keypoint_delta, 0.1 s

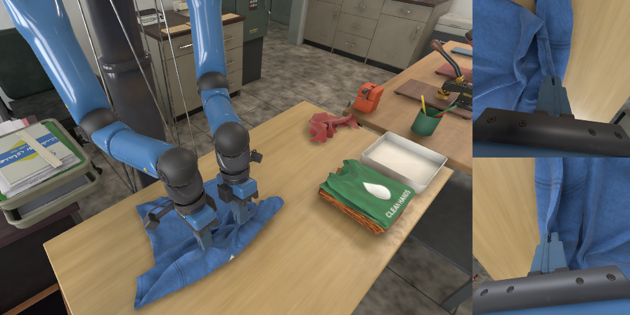R -70 572 346, 17 98 -11, -64 20 74, 3. L 13 573 419, 10 98 -18, 66 -21 -72, 3. Base. Camera 650, 0 66 75, 100 0 0

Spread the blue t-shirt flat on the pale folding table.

R506497494499499499505498493 L507497494499499499505498493 B500500500
